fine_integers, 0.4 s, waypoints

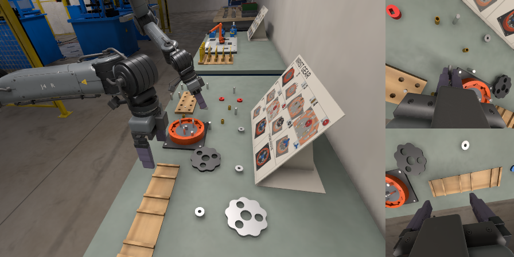R 270 -255 157, 0 0 -100, 0 -100 0, 94. L 340 132 74, 39 -6 -92, 31 -93 19, 11. Base. Camera 465 -614 506, -19 78 -59, 98 18 -7
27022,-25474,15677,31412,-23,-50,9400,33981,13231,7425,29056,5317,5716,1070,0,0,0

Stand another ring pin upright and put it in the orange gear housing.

27019,-25516,15686,31407,-21,-46,9400,34832,13540,8546,27913,11227,3129,0,-5,2,-1
